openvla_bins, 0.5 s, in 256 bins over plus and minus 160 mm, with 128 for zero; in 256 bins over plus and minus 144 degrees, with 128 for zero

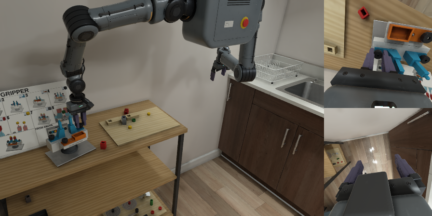R 396 -227 1775, -1 70 72, 83 -40 39, 94. L -395 75 1210, -6 88 48, -73 29 -62, 25. Base. Camera 775, 4 -88 -47

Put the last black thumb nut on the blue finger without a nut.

128 128 128 128 128 128 255 126 128 128 126 174 152 1 128 128 128
